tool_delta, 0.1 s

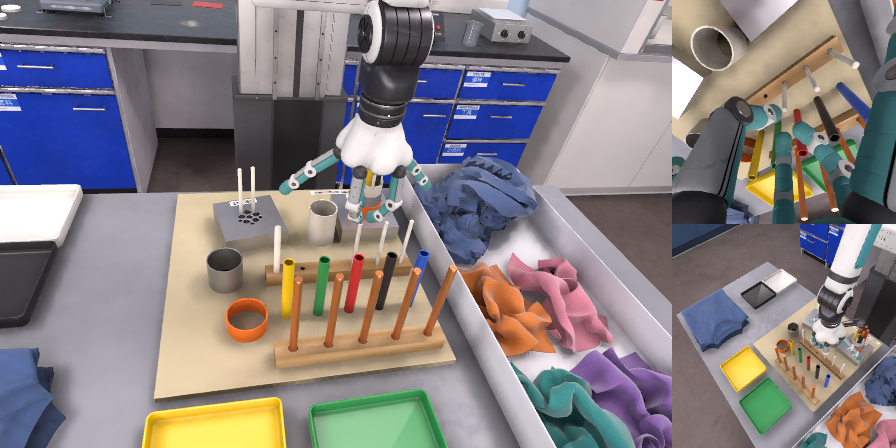R 84 388 517, 0 100 0, 21 0 -98, 18, tips 0 -17 146, 113 -36 129, 10 14 146, -10 14 146, -113 -37 129. Camera 548, 7 63 77, 99 -11 0

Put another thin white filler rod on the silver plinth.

R502500517500500500501t500500500i500500500m500501500r500500500l500500500
